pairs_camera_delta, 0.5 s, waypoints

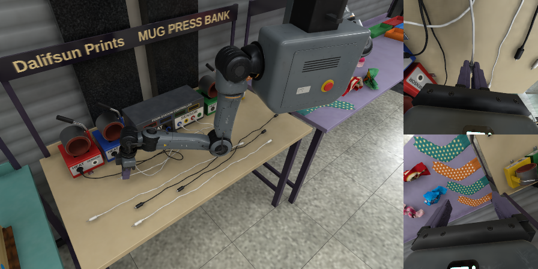R 550 -648 1381, 0 75 66, -95 19 -22, 94. L -329 175 1096, -24 79 57, 39 61 -69, 10. Base. Camera 1730, 0 -75 -66

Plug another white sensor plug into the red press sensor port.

R: position x=+0 y=+0 z=+0 | L: position x=-59 y=-9 z=+8 rotation rx=-0.4 ry=+24.5 rz=+22.0 grip=-10 | base forward=+0 left=+0 turn_left=+0.0
